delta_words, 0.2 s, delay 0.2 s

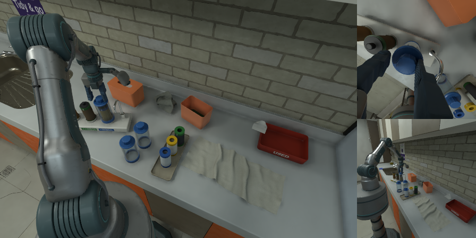R -385 688 725, 0 100 0, 100 0 0, 56. Base. Camera 901, 1 76 65, 100 -1 0

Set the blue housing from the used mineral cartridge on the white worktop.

R right 4 down 1 near 1 B500500500
